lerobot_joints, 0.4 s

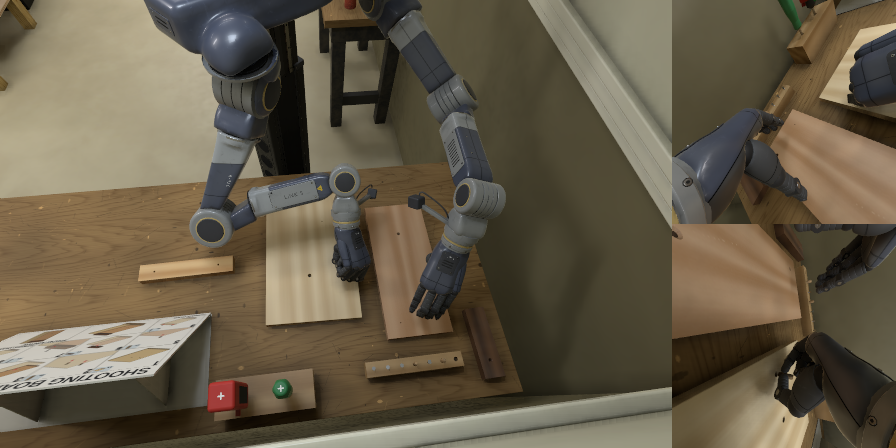R joints 73 39 -110 120 -11 -102 40, 390 -279 25, -9 -51 -86, 98 -17 0, 0, tips 17 36 106, 19 53 108, 7 44 68, -10 42 60, -22 41 54. L joints -16 69 -52 44 63 -64 -27, 554 -196 86, 0 1 -100, -29 96 0, 96, tips 15 12 123, 21 -106 124, 4 -106 125, -13 -107 122, -28 -104 102. Torso joints 603. Base. Camera 546 -508 819, -29 36 -89, 75 66 2
{"right_j1.pos": 73.0, "right_j2.pos": 38.9, "right_j3.pos": -110.5, "right_j4.pos": 120.4, "right_j5.pos": -11.2, "right_j6.pos": -101.9, "right_j7.pos": 40.3, "right_grip.pos": 0, "right_thumb_x.pos": 17.3, "right_thumb_y.pos": 35.9, "right_thumb_z.pos": 106.2, "right_index_x.pos": 18.9, "right_index_y.pos": 53.4, "right_index_z.pos": 107.9, "right_middle_x.pos": 6.6, "right_middle_y.pos": 43.8, "right_middle_z.pos": 67.7, "right_ring_x.pos": -9.8, "right_ring_y.pos": 41.6, "right_ring_z.pos": 59.9, "right_little_x.pos": -21.6, "right_little_y.pos": 40.8, "right_little_z.pos": 54.2, "left_j1.pos": -15.8, "left_j2.pos": 68.7, "left_j3.pos": -52.2, "left_j4.pos": 43.5, "left_j5.pos": 63.4, "left_j6.pos": -63.8, "left_j7.pos": -26.7, "left_grip.pos": 100, "left_thumb_x.pos": 15.0, "left_thumb_y.pos": 12.0, "left_thumb_z.pos": 123.1, "left_index_x.pos": 21.1, "left_index_y.pos": -105.7, "left_index_z.pos": 124.2, "left_middle_x.pos": 4.0, "left_middle_y.pos": -106.2, "left_middle_z.pos": 125.3, "left_ring_x.pos": -12.6, "left_ring_y.pos": -106.9, "left_ring_z.pos": 121.5, "left_little_x.pos": -28.2, "left_little_y.pos": -104.4, "left_little_z.pos": 102.2, "t1.pos": 603.0, "forward.pos": 0.0, "left.pos": 0.0, "turn_left.pos": 0.0}

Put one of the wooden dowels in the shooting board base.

{"right_j1.pos": 72.8, "right_j2.pos": 39.0, "right_j3.pos": -111.4, "right_j4.pos": 119.9, "right_j5.pos": -12.0, "right_j6.pos": -101.9, "right_j7.pos": 40.5, "right_grip.pos": 0, "right_thumb_x.pos": 17.6, "right_thumb_y.pos": 37.4, "right_thumb_z.pos": 105.4, "right_index_x.pos": 19.8, "right_index_y.pos": 49.9, "right_index_z.pos": 106.1, "right_middle_x.pos": 6.5, "right_middle_y.pos": 43.9, "right_middle_z.pos": 67.5, "right_ring_x.pos": -9.8, "right_ring_y.pos": 41.6, "right_ring_z.pos": 59.9, "right_little_x.pos": -20.8, "right_little_y.pos": 40.8, "right_little_z.pos": 53.6, "left_j1.pos": -15.8, "left_j2.pos": 68.7, "left_j3.pos": -52.2, "left_j4.pos": 43.5, "left_j5.pos": 63.5, "left_j6.pos": -63.8, "left_j7.pos": -26.7, "left_grip.pos": 100, "left_thumb_x.pos": 15.0, "left_thumb_y.pos": 12.0, "left_thumb_z.pos": 123.1, "left_index_x.pos": 21.1, "left_index_y.pos": -105.7, "left_index_z.pos": 124.2, "left_middle_x.pos": 4.0, "left_middle_y.pos": -106.2, "left_middle_z.pos": 125.3, "left_ring_x.pos": -12.6, "left_ring_y.pos": -106.9, "left_ring_z.pos": 121.5, "left_little_x.pos": -28.2, "left_little_y.pos": -104.4, "left_little_z.pos": 102.2, "t1.pos": 603.0, "forward.pos": 0.0, "left.pos": 0.0, "turn_left.pos": 0.0}
